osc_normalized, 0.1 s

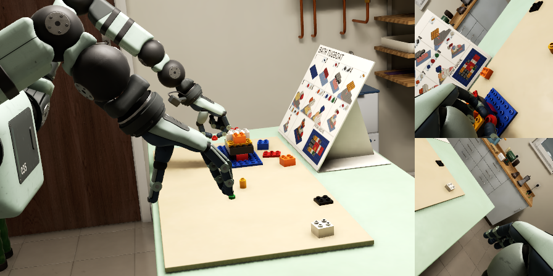R 463 -371 213, 0 0 -100, 98 21 0, 81, tips 13 -10 103, 18 89 104, 3 89 105, -11 90 102. L 515 315 92, 0 0 -100, -100 -3 0, 5, tips 14 -26 91, 16 -49 92, 6 -37 53, -8 -36 47. Base. Camera 496 -1109 490, 0 96 -27, 100 -2 -8

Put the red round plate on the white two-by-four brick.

[0.000, 0.000, 0.000, 0.000, 0.000, 0.000, -1.00, 0.000, 0.000, 0.000, 0.000, 0.000, 0.000, 0.000, 0.000, 0.000, 0.000, 0.000, 0.000, 0.050, 0.103, 0.025, 0.004, -0.001, 0.103, 1.00, 0.000, 0.000, 0.000, 0.000, 0.000, 0.000, 0.000, 0.000, 0.000, 0.000, 0.000, 0.000, 0.000, 0.000, 0.000]
